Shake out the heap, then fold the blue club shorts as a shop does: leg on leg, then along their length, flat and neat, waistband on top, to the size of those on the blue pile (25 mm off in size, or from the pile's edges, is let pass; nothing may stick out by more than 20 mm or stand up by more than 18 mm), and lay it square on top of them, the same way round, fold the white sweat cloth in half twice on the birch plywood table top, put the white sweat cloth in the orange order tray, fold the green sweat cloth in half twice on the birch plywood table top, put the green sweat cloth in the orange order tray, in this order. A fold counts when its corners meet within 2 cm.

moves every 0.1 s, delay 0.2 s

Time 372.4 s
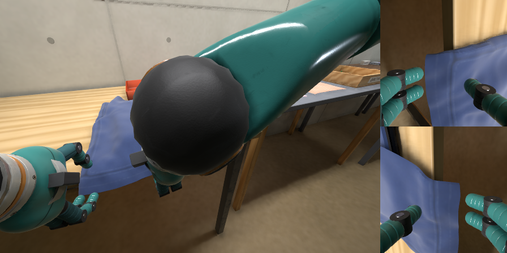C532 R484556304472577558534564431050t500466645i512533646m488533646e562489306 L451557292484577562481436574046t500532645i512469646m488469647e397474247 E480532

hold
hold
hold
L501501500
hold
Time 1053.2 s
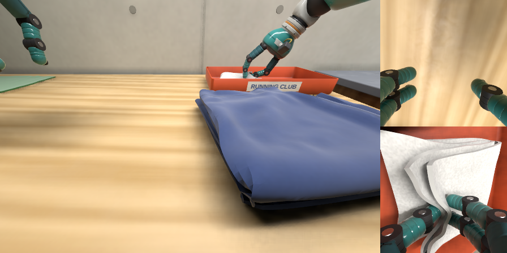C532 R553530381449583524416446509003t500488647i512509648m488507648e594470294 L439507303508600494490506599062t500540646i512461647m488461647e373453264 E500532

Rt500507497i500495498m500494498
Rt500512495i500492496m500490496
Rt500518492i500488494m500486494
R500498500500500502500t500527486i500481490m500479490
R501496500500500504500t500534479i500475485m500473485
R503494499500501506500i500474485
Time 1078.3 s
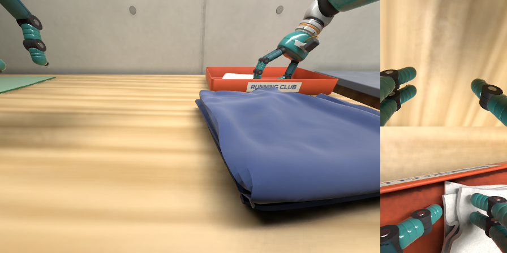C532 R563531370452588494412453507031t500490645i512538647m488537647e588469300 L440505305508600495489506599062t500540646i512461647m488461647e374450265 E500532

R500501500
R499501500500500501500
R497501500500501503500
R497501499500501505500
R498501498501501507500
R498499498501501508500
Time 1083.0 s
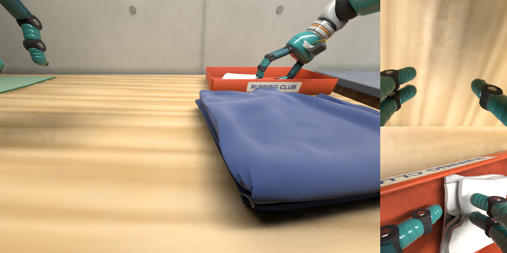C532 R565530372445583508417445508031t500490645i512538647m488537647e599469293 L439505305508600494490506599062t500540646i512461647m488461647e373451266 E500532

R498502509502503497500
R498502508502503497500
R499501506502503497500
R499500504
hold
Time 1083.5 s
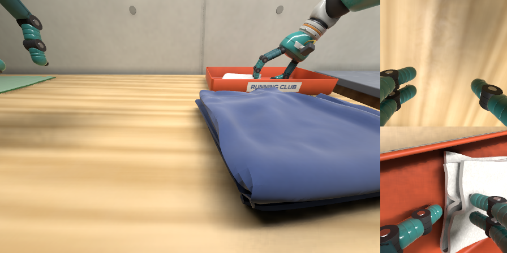C532 R565531377453587515413451511031t500490645i512538647m488537647e597468295 L439505305508600494490506599062t500540646i512461647m488461647e373451266 E500532

hold
hold
Rt500488500i500516500m500517500
hold
hold
hold
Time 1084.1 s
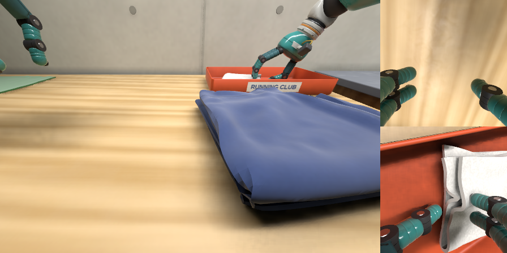C532 R564531378454587516413452512044t500484645i512545647m488545647e596468295 L439505305508600494490506599062t500540646i512461647m488461647e373451266 E500532

hold
hold
Ri500501500
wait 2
R499500500500500499500
R498500500500500498500
R497499499499500497500
R496498499499501496500
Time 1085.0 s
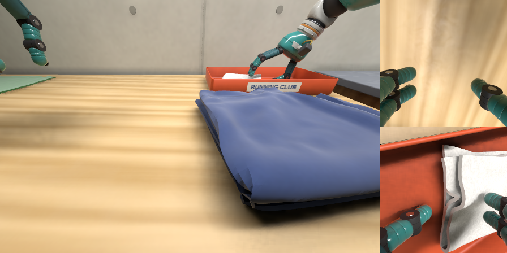C532 R564531378455588516413453512059t500478645i512554647m488554647e596468295 L439505305508600494490506599062t500540646i512461647m488461647e373451266 E500532

R495497499499500495500
R495497499499500495500
R494499499498500495500
R493499499498500495500
R493499500499500496500
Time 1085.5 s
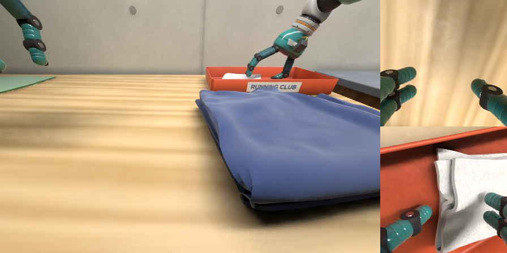C532 R562530377463592514409461513059t500478645i512554647m488554647e595465296 L439505305508600494490506599062t500540646i512461647m488461647e373451266 E500532

R494499500
R495499500
R495500500
R494500500500500501500
R494500500
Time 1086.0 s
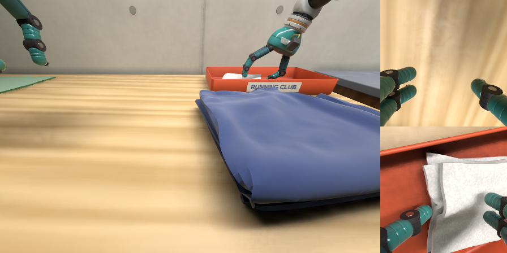C532 R559530377466593513407464513059t500478645i512554647m488554647e593464297 L439505305508600494490506599062t500540646i512461647m488461647e373451266 E500532

R495500500500500501500
R496500500500500503500
R497499500501499506500
R499499500501499508500
R501499499502499510500
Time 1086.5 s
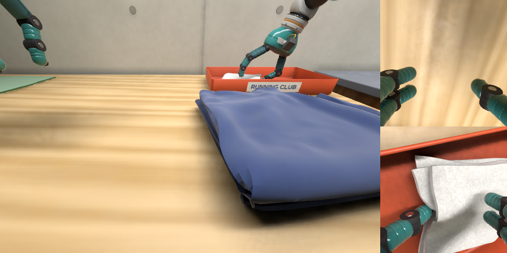C532 R556529377461591513409460513059t500478645i512554647m488554647e593465297 L439505305508600494490506599062t500540646i512461647m488461647e373451266 E500532

R501499499502500511500
R501498499502500511500
R500498499502499510500
R501498499501499510500
R501498500501499510500
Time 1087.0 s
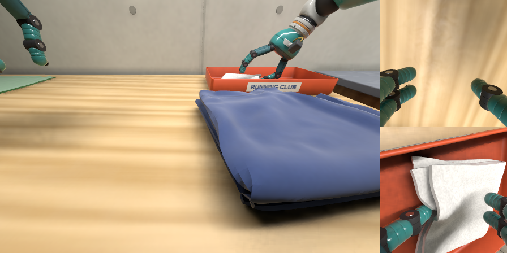C532 R556528377446583515417444510059t500478645i512554647m488554647e599469295 L440505305508600495489506599062t500540646i512461647m488461647e374450265 E500532

R501499500501499511500
R500499499501499511500
R501499499501500510500
R501499500501500510500
R501499499501499509500
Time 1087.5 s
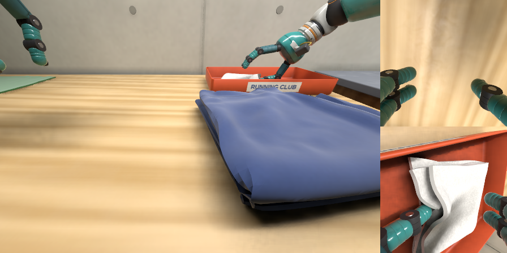C532 R556527376431570516430429508059t500478645i512554647m488554647e598475293 L439505305508600494490506599062t500540646i512461647m488461647e373451266 E500532

R501499499501499508500
R501500500501500506500
R500500500501500504500
R500500500
hold
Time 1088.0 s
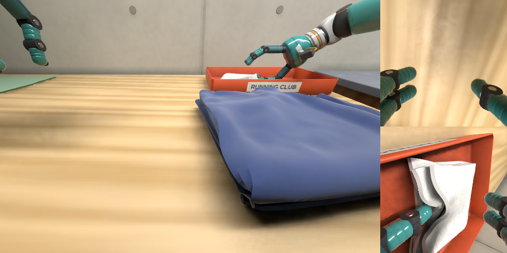C532 R556526376421559517441420506059t500478645i512554647m488554647e597479293 L439505305508600494490506599062t500540646i512461647m488461647e373451266 E500532

hold
hold
R500500499499500501500
R499499498499499502500
R499499497499498502500
R499499497499498503500
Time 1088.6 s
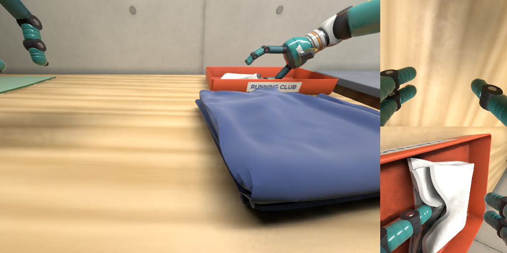C532 R556526376420558516442419506059t500478645i512554647m488554647e596479293 L439505305508600494490506599062t500540646i512461647m488461647e373451266 E500532

R499499496498497504500
R499499495498497504500
R498499495498497503500
R498500494498498502500
R498499496498498502500
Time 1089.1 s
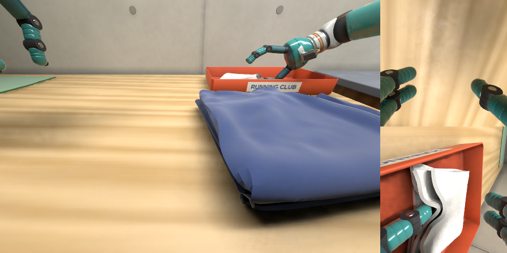C532 R556525374416553509447415505059t500478645i512554647m488554647e593479296 L440505305508600495489506599062t500540646i512461647m488461647e374450265 E500532

R500499497
R499500498499499501500
hold
hold
hold
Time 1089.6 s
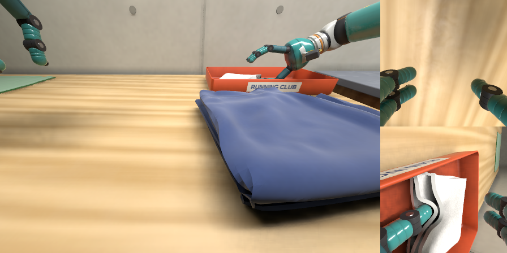C532 R555525372414551507449414507059t500478645i512554647m488554647e590480296 L439505305508600494490506599062t500540646i512461647m488461647e373451266 E500532

R502500500500499498500
R504501499499499496500
R506502499498499493500
R508503499498499491500
R508501500499499490500
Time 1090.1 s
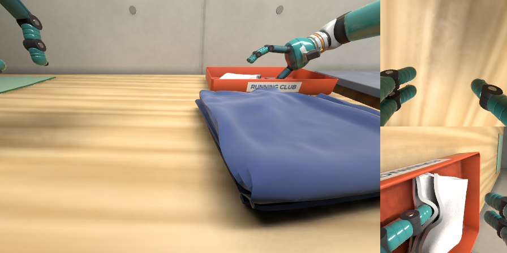C532 R556525372416555505446416506059t500478645i512554647m488554647e590478297 L440505305508600495489506599062t500540646i512461647m488461647e374450265 E500532

R509501499498499490500
R509500499498498490500
R508499499498498489500
R507499499498498489500
R506498499499498489500
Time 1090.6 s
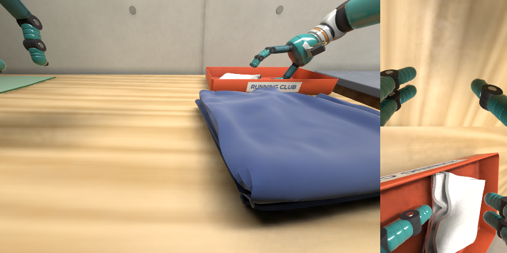C532 R562526372428569501431428507059t500478645i512554647m488554647e590474298 L440505305508600495489506599062t500540646i512461647m488461647e374450265 E500532

R504498499498498489500
R504496499498498489500
R502494499498498490500
R503491500498498490500
R503490499498497489500
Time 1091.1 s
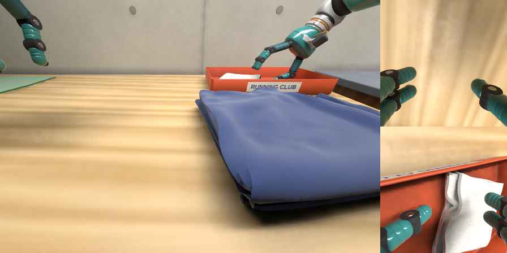C532 R565525371445584496416445506059t500478645i512554647m488554647e590468299 L440505305508600495489506599062t500540646i512461647m488461647e374450265 E500532

R502488499498497489500
R501488499498498491500
R500490499499498492500
R500492499499499494500
R500494499499499496500
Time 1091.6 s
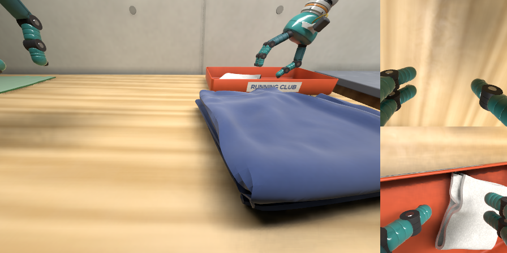C532 R566520370460591492408460505059t500478645i512554647m488554647e585462300 L439505305508600494490506599062t500540646i512461647m488461647e373451266 E500532

R500497500
hold
hold
hold
R496500502501502498500t500495500i500492500m500492500
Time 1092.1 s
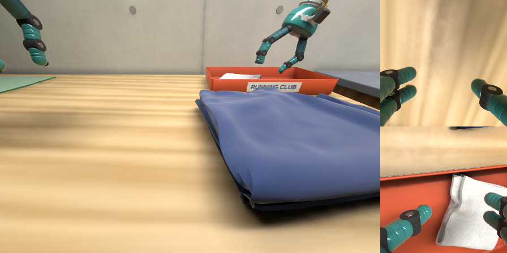C532 R566518369465593490406465504059t500478645i512554647m488554647e584461300 L439505305508600494490506599062t500540646i512461647m488461647e373451266 E500532

R492500504502504496500i500489500m500488500
R489500506503507494500i500489500m500488500
R486501508504509493500i500488500m500488500
R483501509505509493500i500488500m500488500
R483502508505509493500i500488500m500488500
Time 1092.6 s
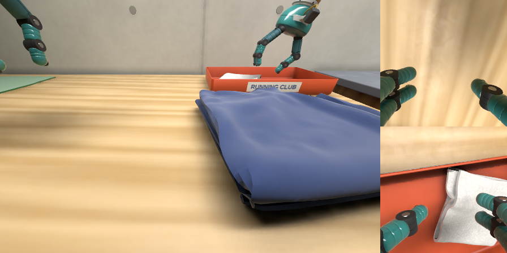C532 R561518372472596497405473512051t500473645i512542647m488541647e586458300 L439505305508600494490506599062t500540646i512461647m488461647e373451266 E500532

R483502508504509493500i500488500m500489500e494490501
R483503508504509493500t500508498i500495499m500496499
R483504507503509492500t500500501i500497500m500497500
R482506506503508492500t500504499i500495499m500495499
R482509507502508492500t500496501i500498500m500497500
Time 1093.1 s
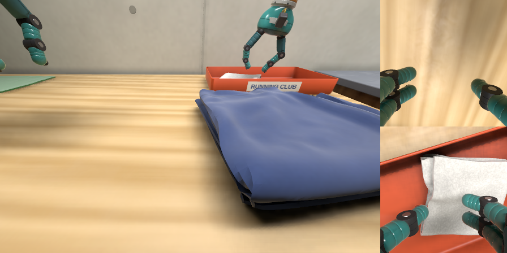C532 R553522374487599508405485527035t500477644i512528646m488529646e583456298 L439507303508600494490506599062t500540646i512461647m488461647e373453264 E500532

R482511506502507492500
R485510505501506493500
R490507503501504495500
R495504502
R498501501501501499500
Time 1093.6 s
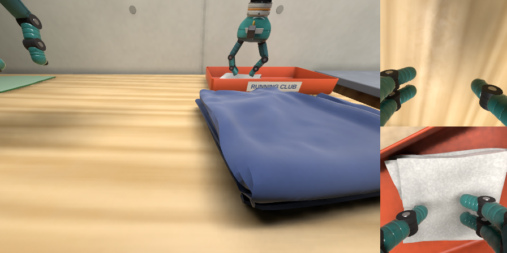C532 R545527377501599512407496538036t500473645i512526646m488526646e571458301 L439507303508600494490506599062t500540646i512461647m488461647e373453264 E500532

R500500500
R500500500500500500500
hold
hold
hold
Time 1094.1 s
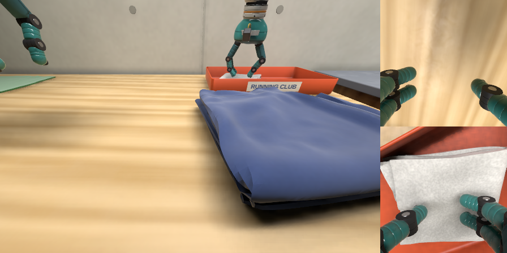C532 R545527377502599512408497538036t500473645i512526646m488526646e570458301 L439507303508600494490506599062t500540646i512461647m488461647e373453264 E500532

R500501500
R501503500
R501504500
R501505500
R501506500
R501506501500500501500
R500505501
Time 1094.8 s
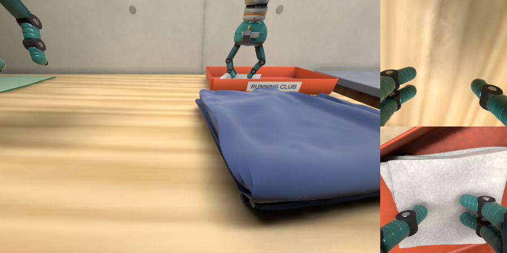C532 R545529377502599512408497538036t500473645i512526646m488526646e571459301 L439507303508600494490506599062t500540646i512461647m488461647e373453264 E500532

R500505500
R500504500
R500503500
R500502500
R500502500
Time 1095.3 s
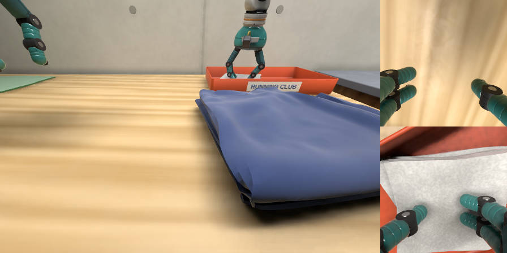C532 R545531377501599512408496538036t500473645i512526646m488526646e570461301 L439507303508600494490506599062t500540646i512461647m488461647e373453264 E500532

hold
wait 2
R501501501500498500500
R501501502500497500500i500500501
R502501503500495500500
R504501503501494499500
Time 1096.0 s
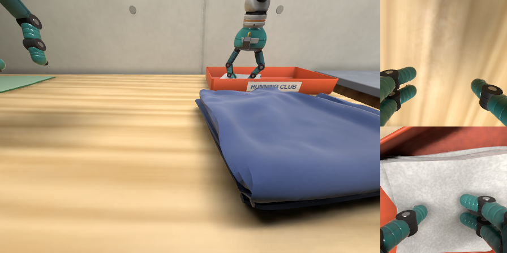C532 R545532377500599512407496537036t500473645i512526646m488526646e570461301 L439507303508600494490506599062t500540646i512461647m488461647e373453264 E500532

R505501503501493499500
R506501504501493499500
R506502503501494500500
R506502502501495500500
R507501502501496500500
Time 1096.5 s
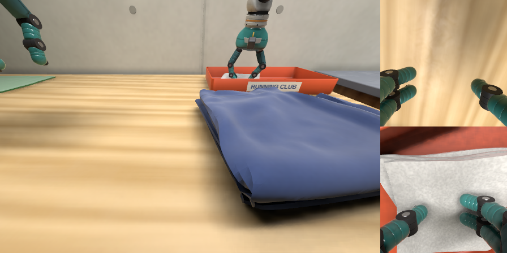C532 R547532379500599514403496526036t500473645i512526647m488526646e571462301 L439507303508600494490506599062t500540646i512461647m488461647e373453264 E500532

R506501501500497500500
R507501501500497499500i500500499
R507501501
R507501501501498500500
R507501500501497500500t500499501
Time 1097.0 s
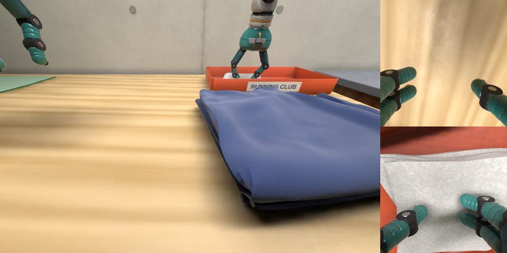C532 R550532380500599515402497519036t500473645i512526647m488526646e573462301 L439507303508600494490506599062t500540646i512461647m488461647e373453264 E500532

R506501500
R506501501500498500500
R506501501500498500500t500498500
R506501500500498500500
R506501500500498500500
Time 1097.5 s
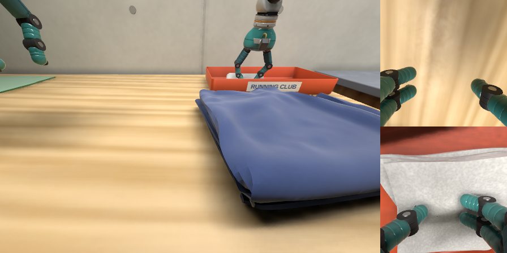C532 R554532380499599515401497515035t500473646i512526646m488526646e575462300 L439507303508600494490506599062t500540646i512461647m488461647e373453264 E500532

R507501500500498500500
R507501501501498500500i500499501
R506501501501497500500
R506501500
R506502500500498500500
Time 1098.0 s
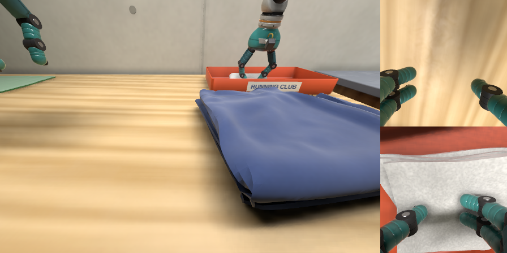C532 R557532380498599516401497511036t500473645i512526647m488526646e578461300 L439507303508600494490506599062t500540646i512461647m488461647e373453264 E500532

R506502500500498500500
R506501500500498500500
R506501500500498499500
R507502500500498499500
R507501500
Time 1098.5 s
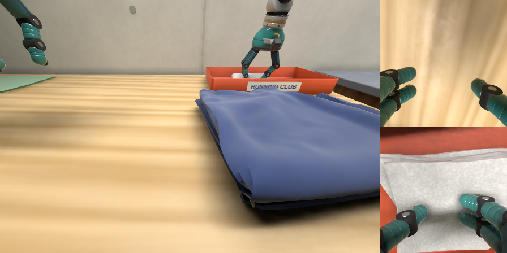C532 R560532380498599517400497506036t500473645i512526647m488526646e580461299 L439507303508600494490506599062t500540646i512461647m488461647e373453264 E500532

R507501500500499500500
R507501500500498500500
R506501501i500500499
R506501501500499500500
R506501500500499500500
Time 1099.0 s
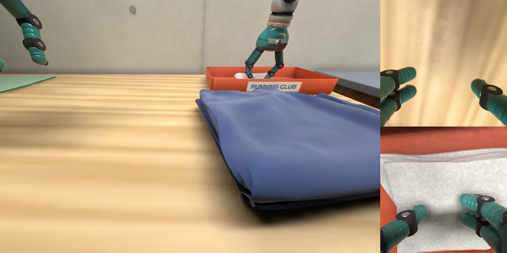C532 R563531380498599517400497503036t500473645i512526647m488526646e581462299 L439507303508600494490506599062t500540646i512461647m488461647e373453264 E500532

R507501500500498500500
R506501500
R505501500500499500500
Rt500499501i500499501
hold
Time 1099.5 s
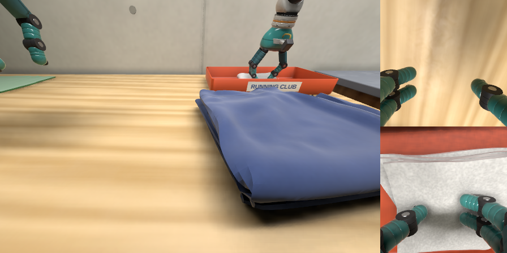C532 R566532380497599517400497501036t500473645i512526646m488526646e583462298 L439507303508600494490506599062t500540646i512461647m488461647e373453264 E500532

hold
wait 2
R502501500t500499500
R504501500
R506501500501500499500
R506501500
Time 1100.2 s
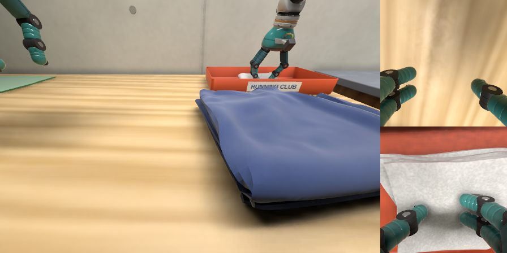C532 R567532380497599517400497500036t500473646i512526647m488526646e583462298 L439507303508600494490506599062t500540646i512461647m488461647e373453264 E500532

R506501500
R506502500i500500499
R506502500
R506501500
R507501500501500500500t500498499
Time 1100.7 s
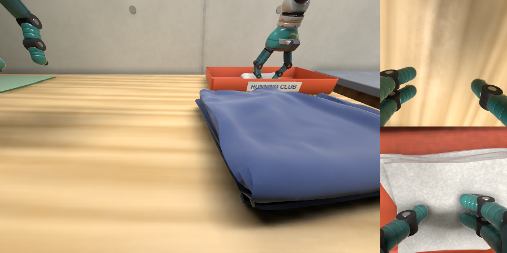C532 R570532380498598518400498500036t500473646i512526646m488526646e585462297 L439507303508600494490506599062t500540646i512461647m488461647e373453264 E500532

R507501500
R506501500
R506501500500499500500
R506501500t500502500i500499500m500498500
R506501500t500507499i500495499m500495499
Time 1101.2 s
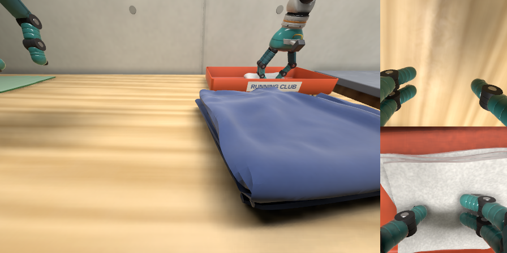C532 R573532380498598519400498499037t500472645i512526646m488526646e587462297 L439507303508600494490506599062t500540646i512461647m488461647e373453264 E500532

R506501500t500511497i500492498m500492498
R506501500501500500500t500508498i500493499
R506501500t500503500i500496500m500496500
R506500500t500499502m500499501
R506500500i500499501
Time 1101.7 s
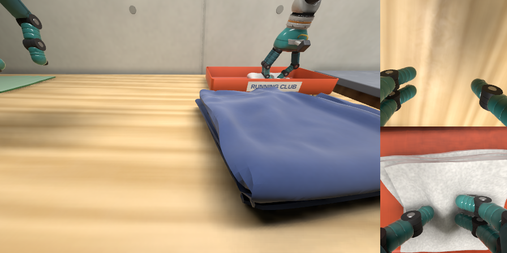C532 R577532380498598519400498499022t500481643i512521645m488519645e589462296 L439507303508600494490506599062t500540646i512461647m488461647e373453264 E500532

R506501500t500499501
R506501500
R506501500
R506501500501500500500t500499500i500499500
R506501500
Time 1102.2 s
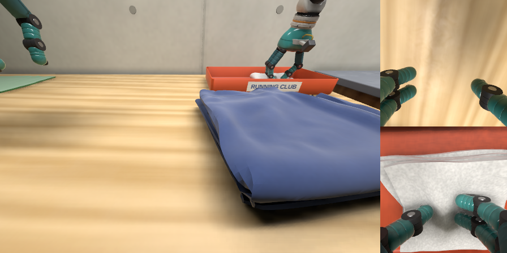C532 R580532380497598519400498499024t500480645i512521646m488519646e591462295 L439507303508600494490506599062t500540646i512461647m488461647e373453264 E500532

R506501500m500500501
R506501500
R506501500t500499501
R506501500
R506501500
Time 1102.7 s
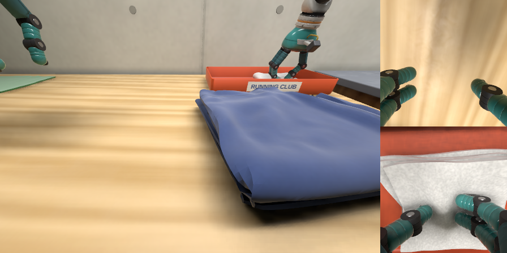C532 R583532380497598520400497499025t500479645i512521646m488520647e592462295 L439507303508600494490506599062t500540646i512461647m488461647e373453264 E500532

R507502500
R506502500501500500500
R505501500
R505501500
hold
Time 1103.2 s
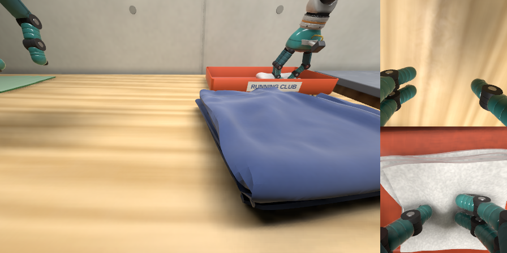C532 R586532380497598521400497499025t500478645i512521646m488520647e594462294 L439507303508600494490506599062t500540646i512461647m488461647e373453264 E500532

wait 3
Rt500498500i500501500m500502499
Rt500495500i500504500m500506499
Rt500494500i500505500m500507500
Rt500494500i500506500
Rt500495501i500505501
Ri500504501
